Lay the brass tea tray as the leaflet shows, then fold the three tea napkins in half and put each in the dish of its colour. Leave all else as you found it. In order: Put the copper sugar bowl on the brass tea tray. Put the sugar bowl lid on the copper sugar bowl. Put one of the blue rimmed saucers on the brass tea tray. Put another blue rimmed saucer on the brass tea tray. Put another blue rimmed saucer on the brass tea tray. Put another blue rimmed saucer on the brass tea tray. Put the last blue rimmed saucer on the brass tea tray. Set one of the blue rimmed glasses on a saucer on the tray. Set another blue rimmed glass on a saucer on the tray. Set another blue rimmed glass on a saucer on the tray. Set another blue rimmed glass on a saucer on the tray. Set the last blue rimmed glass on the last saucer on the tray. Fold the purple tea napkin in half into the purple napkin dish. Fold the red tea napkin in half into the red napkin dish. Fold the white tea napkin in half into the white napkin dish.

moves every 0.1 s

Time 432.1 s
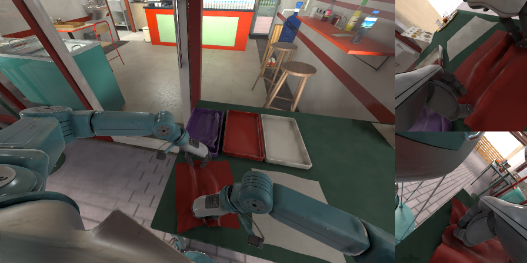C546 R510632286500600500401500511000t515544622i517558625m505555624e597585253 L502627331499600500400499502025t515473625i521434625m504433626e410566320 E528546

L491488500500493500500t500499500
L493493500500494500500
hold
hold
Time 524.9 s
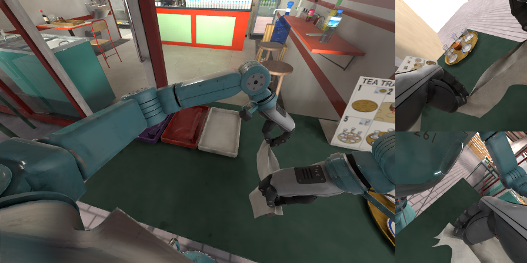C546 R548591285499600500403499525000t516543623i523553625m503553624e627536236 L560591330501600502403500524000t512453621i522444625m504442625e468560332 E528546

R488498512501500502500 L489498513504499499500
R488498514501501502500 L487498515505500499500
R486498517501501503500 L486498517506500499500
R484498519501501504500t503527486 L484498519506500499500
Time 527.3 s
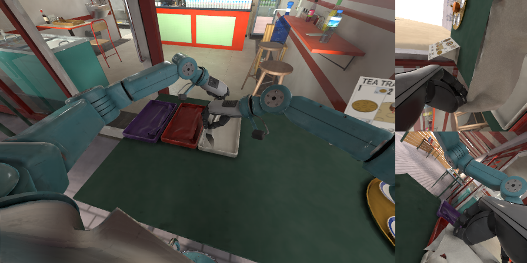C546 R512589347468593519415463537000t516543623i523553625m503554625e591552273 L523590392515578560403500524000t512452621i522444625m504442625e435561332 E528546

R495503525504504504500 L495503526509500498500
R496504523504504503500 L497505525508500498500
R497504520503504503500 L498505523508500498500
R497503518502504503500i496480490 L498504520507500498500
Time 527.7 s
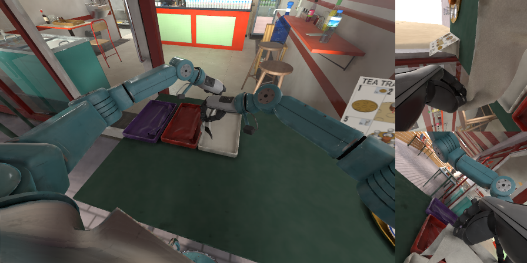C546 R510591357465590525419457539000t516543623i523553625m503554625e583556275 L521591402517571568403500524000t512452621i522444625m504441625e436562332 E528546

R498502516502503502500e488501504 L499503517506500499500
R498502513502503502500e490499504 L500503515505500499500
R499502510502502501500e492499502 L500502513504500499500
R499502507502502501500e494499501 L500501510503500499500
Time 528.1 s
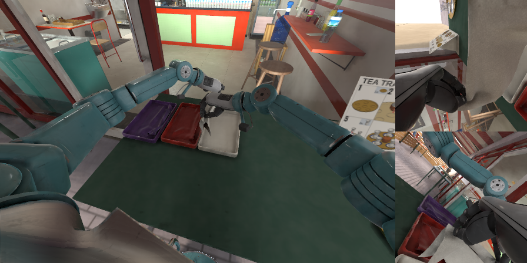C546 R510591363463588529421454541000t516543623i523553625m503554625e578557277 L521592408518566573403500525000t512452621i522444625m504441625e438563332 E528546

R499501503e497499501 L500501506502500499500
hold
hold
hold
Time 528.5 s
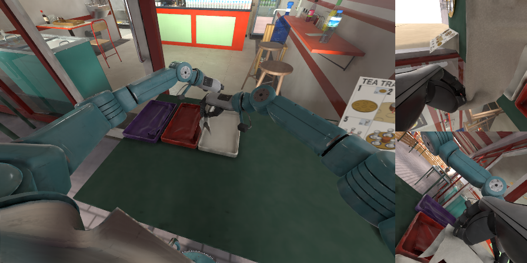C546 R510592364463588530422453542000t516543623i523553625m503555625e577557277 L521592409519565574403500525000t512452621i522444625m504441625e438564332 E528546

hold
hold
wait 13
R496502500 L498502502
R492503501500500501500 L494504503
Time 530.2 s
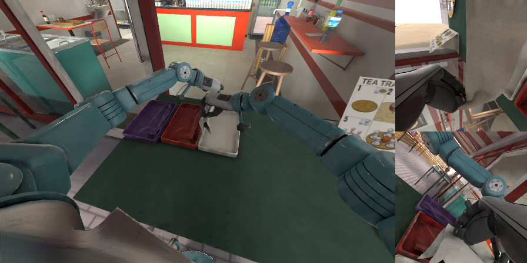C546 R509592364463588530422453542000t516543623i523553625m503554625e576557277 L520593409519565574403500525000t512452621i522444625m504441625e438564332 E528546

R489506502 L490506504
R487508502500500501500 L489508505
R488509502 L489510505
R490511502 L491511504
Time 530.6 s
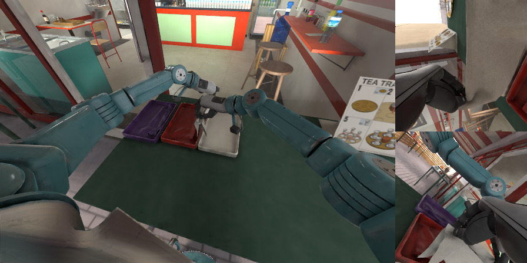C546 R505595366462587530423452542000t516543623i523553625m503554625e571559278 L516596411519565574403500525000t512452621i522444625m504441625e436565331 E528546

R492514501 L493514503
R494515500 L495516502
R496516500 L497516502
R498515499 L500516501
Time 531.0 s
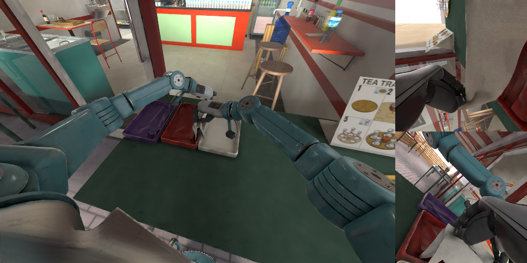C546 R503602366462587530423452542000t516543623i523553625m503554625e566562278 L514602411519565574403500525000t512452621i522444625m504441625e435568330 E528546

R504514498 L506513500
R510511496 L512511499
R514508496 L515508497e509501502
R515504495 L516505496
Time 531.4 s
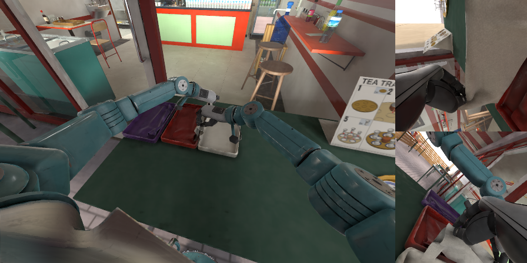C546 R507606365462587531423452542000t516543623i523553625m503554625e568565277 L518606410519565574403500524000t512452621i522444625m504441625e438569330 E528546

R515502495499499500500 L516502497
R516502494499498499500 L516501497
R515503494500498499500 L517501497
R515503495500498498500 L516502497
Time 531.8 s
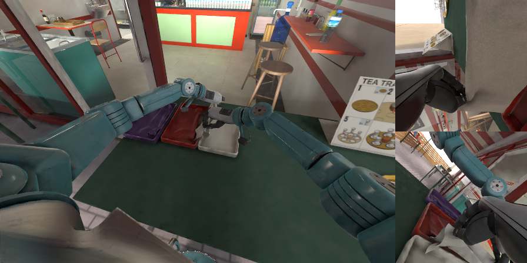C546 R513606363463588530421453540000t516543623i523553625m503554625e574566275 L524607408519565574403500525000t512452621i522444625m504441625e442569330 E528546

R514503495501498497500 L516503497
R513503495501498497500e513498497 L515504497500500499500
R511504496501499497500e511498497 L512504498500500498500
R508503497501499498500e508499498 L510504499
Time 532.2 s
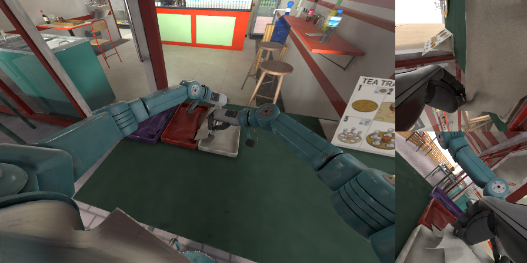C546 R518608362466589531419456538000t516543623i523553625m503554625e578566274 L530608407520565574403501525000t512452621i522444625m504441625e446570330 E528546

R504502497
R502501498
hold
hold
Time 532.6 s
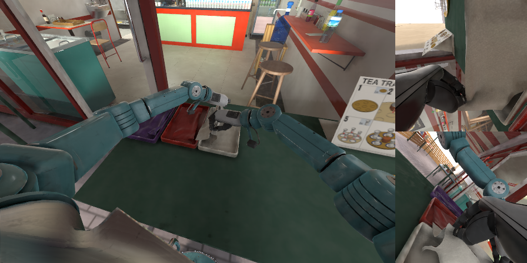C546 R519608362466589531418456537000t516543623i523553625m503554625e579566274 L530608407520565574403502525000t512452621i522444625m504441625e447571330 E528546

L501500501
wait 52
R498497500 L499497501
R496494501499500501500 L497494502
R494490501 L495490503501500501500
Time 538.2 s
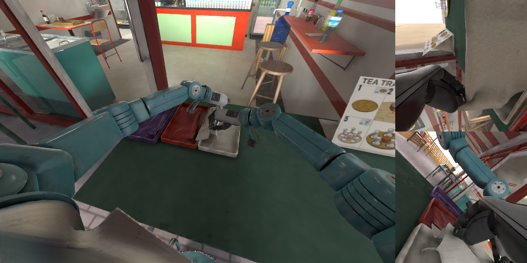C546 R519607362466589530418456537000t516543623i523553625m503554625e579565274 L530607407520565574403502524000t512452621i522444625m504441625e446570330 E528546

R492488501499501501500 L493489503
R491488501499501502500 L491488503
R489488502499501502500 L490488504
R487488503499502502500 L488488505
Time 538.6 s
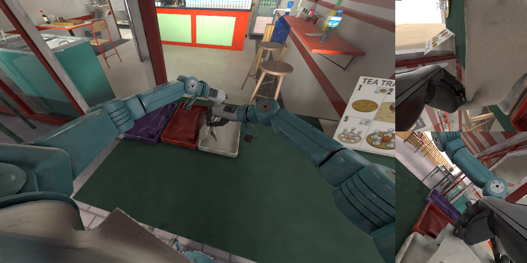C546 R515602363464589530420455539000t516543623i523553625m503554625e578563275 L526603408519564574403500525000t512452621i522444625m504441625e443568331 E528546

R486488503500502502500 L487488505
R485490502500501503500 L486489505
R484491503500501503500 L486490505
R483494503 L485494505
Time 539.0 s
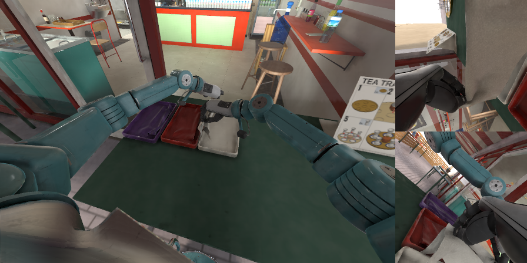C546 R509598364462587530422452541000t516543623i523553625m503554625e574562277 L521598409519564574403500525000t512452621i522444625m504441625e438566331 E528546

R483497503500501501500 L484498506
R483502503 L484503506
R485507503 L485506506
R489511502 L491511504
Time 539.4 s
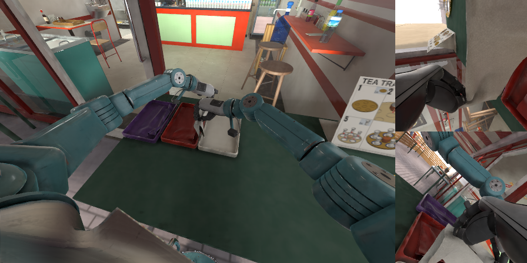C546 R503599366461587531423451541000t516543623i523553625m503554625e568562278 L514599411519564574403500525000t512452621i522444625m504441625e435567330 E528546

R495514500 L497514502
R500516499 L501517501
R502517498501501499500 L503517501
R504516497502501499500 L506517500
